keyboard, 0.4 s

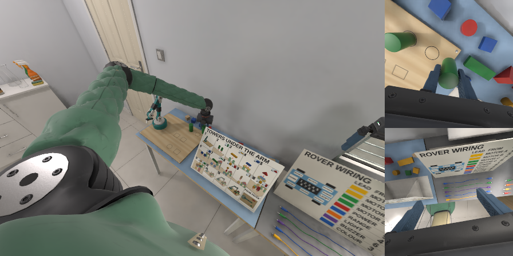R 569 356 238, 0 100 0, 84 0 -55, 110. L 86 692 704, 0 100 0, 95 0 -31, 34. Base. Head 33 44. Camera 1513, 0 70 71, 100 1 0

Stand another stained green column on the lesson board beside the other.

R> a1 w1 L> a41 f13 w20 e5 x10
